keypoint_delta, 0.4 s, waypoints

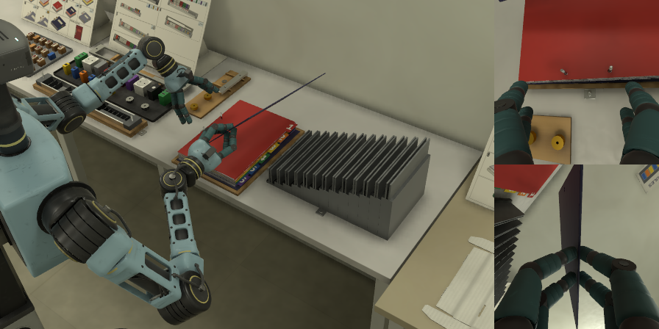R -119 1025 1261, 59 -9 80, -62 -69 38, 0, tips 19 -5 129, 19 7 130, -19 6 131, -19 -6 130. L -220 1115 1509, 53 84 -15, -60 24 -77, 112, tips 19 66 131, 19 -66 131, -19 -66 131, -19 66 131. Base. Camera 1211, -5 67 74, 100 7 0

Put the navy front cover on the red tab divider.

R444547533494486504506476491t500523486i500464472m500463470r500535472 L500500500500500500500500500m500500500 B500500500
